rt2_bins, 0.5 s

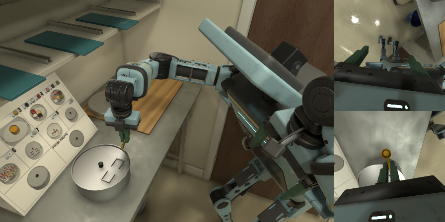R 564 -174 972, 0 0 -100, -89 45 0, 7. L 309 218 1206, 0 -21 -98, -2 -98 21, 110. Base. Camera 619 430 1582, -26 -74 -63, -95 30 4

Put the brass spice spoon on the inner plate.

0 158 176 127 127 128 99 255 128 128 128 128 128 128 0 128 128 128
